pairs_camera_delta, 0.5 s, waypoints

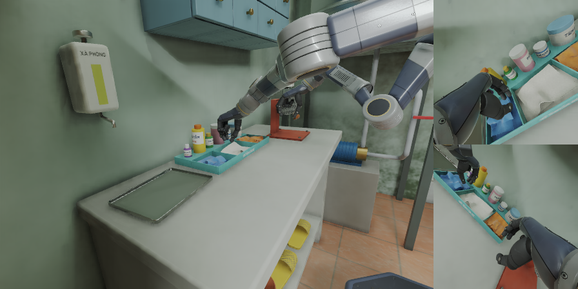R 324 -138 952, -7 94 33, -93 -18 31, 42, tips 15 18 124, 24 75 125, 6 75 125, -10 40 66, -22 39 60. L 48 -27 833, -8 92 39, 78 31 -55, 13, tips 15 -33 124, 24 -60 125, 6 -61 125, -10 -40 66, -22 -39 60. Base. Camera 312, -5 -96 -29

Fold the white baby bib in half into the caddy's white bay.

R: position x=+0 y=+0 z=+0 grip=+1 thumb thumb_x=+0 thumb_y=+0 thumb_z=+0 index index_x=+0 index_y=+0 index_z=+0 middle middle_x=+0 middle_y=+0 middle_z=+0 little little_x=+0 little_y=+0 little_z=-1 | L: position x=-36 y=+29 z=-89 rotation rx=-4.3 ry=-1.0 rz=-5.6 thumb thumb_x=+0 thumb_y=+0 thumb_z=+0 index index_x=+0 index_y=-1 index_z=+0 middle middle_x=+0 middle_y=-1 middle_z=+0 ring ring_x=+0 ring_y=+0 ring_z=+0 little little_x=+0 little_y=+0 little_z=+0 | base forward=+0 left=+0 turn_left=+0.0
